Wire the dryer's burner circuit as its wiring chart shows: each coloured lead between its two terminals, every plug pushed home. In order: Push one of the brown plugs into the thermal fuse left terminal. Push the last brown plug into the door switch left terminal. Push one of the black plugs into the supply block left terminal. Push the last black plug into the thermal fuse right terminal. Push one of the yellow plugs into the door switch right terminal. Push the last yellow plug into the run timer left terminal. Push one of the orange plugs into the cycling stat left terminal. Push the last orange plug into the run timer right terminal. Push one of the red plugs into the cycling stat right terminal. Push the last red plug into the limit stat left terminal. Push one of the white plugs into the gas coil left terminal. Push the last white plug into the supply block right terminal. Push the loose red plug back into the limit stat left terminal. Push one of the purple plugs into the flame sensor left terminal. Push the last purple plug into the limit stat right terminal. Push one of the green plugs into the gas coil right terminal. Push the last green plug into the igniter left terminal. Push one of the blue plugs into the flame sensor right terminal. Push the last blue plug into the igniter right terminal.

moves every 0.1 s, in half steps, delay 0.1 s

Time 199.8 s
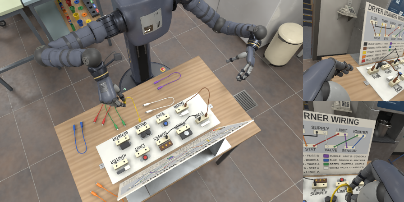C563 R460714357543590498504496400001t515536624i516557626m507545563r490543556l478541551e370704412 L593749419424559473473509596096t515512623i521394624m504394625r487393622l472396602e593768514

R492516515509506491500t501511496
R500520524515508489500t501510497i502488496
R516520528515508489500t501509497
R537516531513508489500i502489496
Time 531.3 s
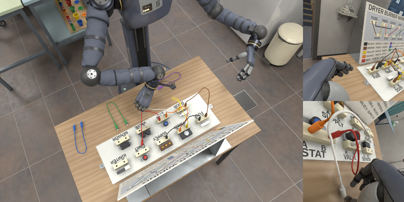C563 R474776382461592511473500404010t515529624i515565625m506543574r490540566l479539559e424707386 L594749420424559473473509596096t515512623i521394624m504394625r487393622l472396602e582744519

hold
R503504501e507496497
R505510502
R508512498e515494495
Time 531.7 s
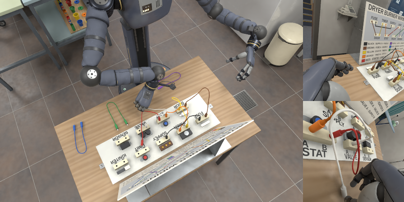C563 R474777383461592511473500404010t515529624i515565625m506543574r490540566l479539559e425706386 L593749420424559473473508596096t515512623i521394624m504394625r487393622l472396602e582744519

R507512497
R506510495
R505510497
hold
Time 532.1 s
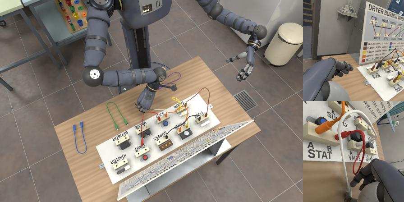C563 R476779382461592511473500404010t515529624i515565625m506543574r490540566l479539559e427706385 L594749419424559473473509596096t515512623i521394624m504394625r487393622l472396602e582744519

hold
R500500500
hold
Re504494498
R500500504
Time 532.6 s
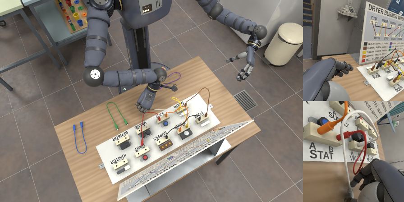C563 R476780382461592511473500404010t515529624i515565625m506543574r490540566l479539559e428706385 L594749420424559473473509596096t515512623i521394624m504394625r487393622l472396602e582744519

R499500507e507490497
hold
hold
hold
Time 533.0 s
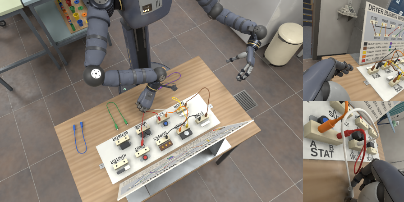C563 R476780383461592511473500404010t515529624i515565625m506543574r490540566l479539559e428705385 L594749420424559473473509596096t515512623i521394624m504394625r487393622l472396602e582744519

Rt500503500i500495500
hold
Rt500503500i500495500
Rt500503500i501495500
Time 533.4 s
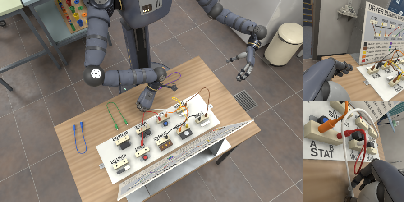C563 R476780383461592511473500404005t515532624i516560626m506543574r490540566l479539559e428705385 L594749420424559473473509596096t515512623i521394624m504394625r487393622l472396602e582744519

Rt500503500i501495500
Rt500503500i501494500
Ri500496499
Rt501508498i501491497m500500498r500500498l500500499
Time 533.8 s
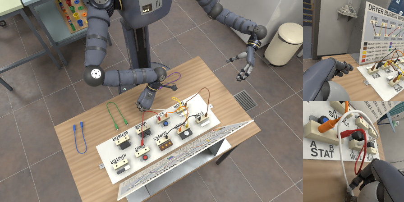C563 R476780383461592511473500404002t515533625i516557626m506543574r490540566l479539559e428705385 L594749420424559473473509596096t515512623i521394624m504394625r487393622l472396602e582744519

Rt501511497i502489496m500500497r500500497l500500497
Rm500500497r500500497l501500497
Rm500500497r500500497
Rm500500497r500500497l501501497
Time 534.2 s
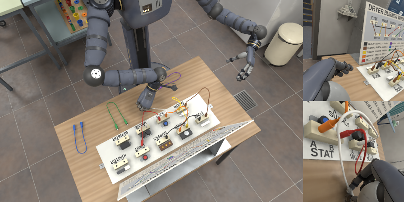C563 R476780383461592511473500404001t515533624i517555626m506543570r490540562l480539556e428705385 L594749420424559473473509596096t515512623i521394624m504394625r487393622l472396602e582744519

Rm500500497r500500497
hold
Rm500500497r500501497l500500498
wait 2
R495480507m500500497r500501498l500501499e499480494
R493462512e501462488
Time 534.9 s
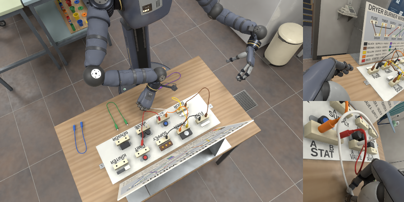C563 R475778383461592511473500404001t515533625i517555626m507544566r490541558l479540552e428703384 L594749419424559473473508596096t515512623i521394624m504394625r487393622l472396602e582744519

R494450512e502452486
R496450506m500501499r499501499l500501499e505450487
R501450502e508448489
R503454501e509450491
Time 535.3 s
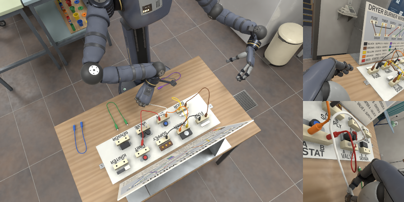C563 R474769385462592510473500404001t515533625i517555626m507544563r490542556l479541551e429693381 L594749420424559473473508596096t515512623i521394624m504394625r487393622l472396602e582744519

R502472499
R500490500
hold
hold
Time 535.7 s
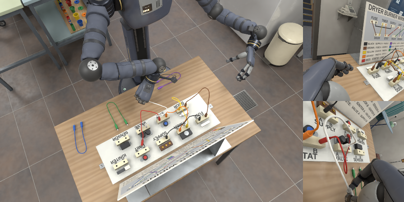C563 R475764385461592511473500404001t515533625i517555626m507545563r490542556l478542551e429689381 L593749419424559473473509596096t515512623i521394624m504394625r487393622l472396602e582744519

hold
R499494494502498495500
R498488487503494488500
R495482480504488480500
